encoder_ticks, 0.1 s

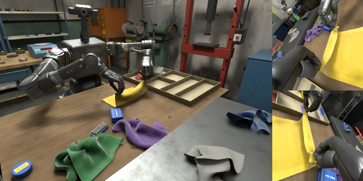R joints 83 43 -59 110 76 -71 12, 520 -96 896, 5 6 -100, 64 77 7, 0, tips 17 51 120, 23 56 126, 3 56 126, -13 50 122, -27 52 110. L joints 103 51 -81 109 89 -59 8, 524 126 917, 5 -5 -100, -64 77 -7, 0, tips 15 -51 120, 19 -56 125, 4 -54 124, -13 -51 122, -28 -53 109. Torso joints 170. Base. Camera 1161 -597 1272, -64 65 -42, 72 70 -2
2989,2541,1379,3300,2908,1236,2179,0,17,51,120,23,56,126,3,56,126,-13,50,122,-27,52,110,3217,2634,1127,3284,3061,1377,2143,0,15,-51,120,19,-56,125,4,-54,124,-13,-51,122,-28,-53,109,170,0,0,2048

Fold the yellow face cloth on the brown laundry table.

2974,2560,1379,3337,2900,1246,2198,0,19,69,110,20,39,119,4,46,121,-13,50,122,-27,52,110,3218,2655,1114,3322,3053,1393,2164,0,18,-68,111,20,-41,118,4,-48,121,-13,-52,122,-28,-53,109,172,0,0,2048
